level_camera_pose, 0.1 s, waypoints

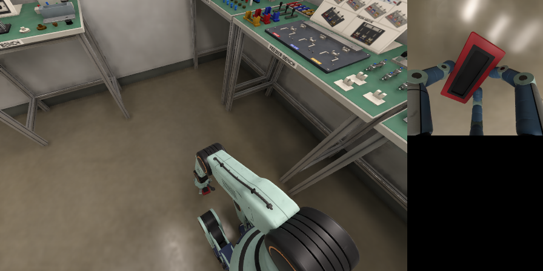R -12 1161 353, 0 100 1, -92 0 -40, 54, tips 0 -46 147, 24 19 145, -23 19 144. Base. Head -28 56. Camera 1244, 0 83 56, 100 0 0
R497790338500600501408500460054t500500500i500500500m500500500 B500500500 E500500

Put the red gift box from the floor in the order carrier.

R494780344500600500408500461041t500517497i496488497m504489497 E501500
